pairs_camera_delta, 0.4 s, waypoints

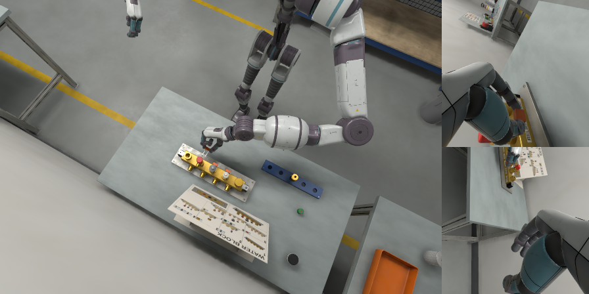R -438 -579 1169, -48 42 77, 35 90 -27, 48, tips 22 24 153, 30 92 155, 6 92 154. L -64 5 1180, -31 67 68, 89 45 -4, 7, tips 22 -39 153, 27 -76 155, 9 -56 79. Camera 1219, 2 -30 -95

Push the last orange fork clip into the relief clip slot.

R: position x=+0 y=+0 z=+0 thumb thumb_x=+0 thumb_y=+0 thumb_z=+0 index index_x=+0 index_y=+0 index_z=+0 | L: position x=-4 y=+6 z=+0 rotation rx=+0.0 ry=+0.0 rz=-0.2 grip=-7 thumb thumb_x=+6 thumb_y=-28 thumb_z=-10 index index_x=+1 index_y=+28 index_z=-12 middle middle_x=+0 middle_y=+0 middle_z=+0
